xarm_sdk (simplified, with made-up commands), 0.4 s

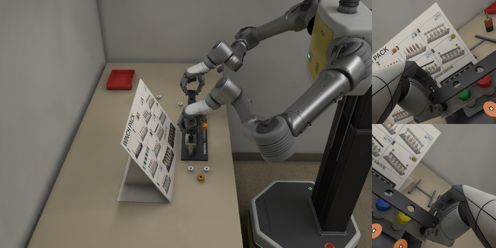R 597 -134 129, 8 0 -100, 100 0 8, 27, tips 15 30 134, 26 73 135, 7 73 135, -12 47 60. L 596 147 130, 9 0 -100, -100 -1 -9, 27, tips 15 -30 134, 26 -73 135, 7 -73 135, -11 -47 60. Base. Camera 583 1278 988, 2 -80 -59, -100 -3 0
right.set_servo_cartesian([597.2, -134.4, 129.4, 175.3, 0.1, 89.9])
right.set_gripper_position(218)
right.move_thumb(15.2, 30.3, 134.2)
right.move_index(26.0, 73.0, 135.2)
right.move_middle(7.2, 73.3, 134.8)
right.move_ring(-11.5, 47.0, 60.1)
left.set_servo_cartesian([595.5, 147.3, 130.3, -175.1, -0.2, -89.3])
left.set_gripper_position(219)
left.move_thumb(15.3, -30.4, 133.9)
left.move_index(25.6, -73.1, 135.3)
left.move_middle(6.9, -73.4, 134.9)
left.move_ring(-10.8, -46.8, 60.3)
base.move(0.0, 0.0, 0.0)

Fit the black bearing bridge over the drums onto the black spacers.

right.set_servo_cartesian([597.0, -133.7, 125.7, 175.2, 0.1, 90.0])
right.set_gripper_position(99)
right.move_thumb(17.1, 50.8, 127.6)
right.move_index(24.6, 62.2, 132.4)
right.move_middle(6.7, 63.8, 131.4)
right.move_ring(-11.6, 47.0, 60.1)
left.set_servo_cartesian([595.1, 147.5, 126.5, -175.1, -0.3, -89.4])
left.set_gripper_position(99)
left.move_thumb(16.9, -50.3, 127.8)
left.move_index(24.5, -63.4, 133.0)
left.move_middle(6.4, -64.4, 131.5)
left.move_ring(-10.8, -46.9, 60.3)
base.move(0.0, 0.2, 0.0)
